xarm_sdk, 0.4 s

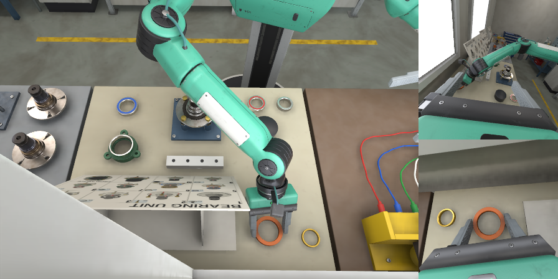R 739 172 20, 52 26 -81, 44 -90 0, 70. L 502 320 306, 40 -89 -24, -91 -41 3, 110. Camera 891 64 717, -43 -15 -89, -34 94 0
right.set_servo_cartesian([738.6, 171.7, 19.9, -179.9, -35.8, 26.1])
right.set_gripper_position(538)
left.set_servo_cartesian([501.8, 320.2, 305.8, 172.9, -75.8, -58.6])
left.set_gripper_position(850)

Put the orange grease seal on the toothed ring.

right.set_servo_cartesian([679.6, 148.4, 67.8, -180.0, -35.8, 28.6])
right.set_gripper_position(464)
left.set_servo_cartesian([501.8, 320.4, 305.9, 173.2, -75.8, -58.9])
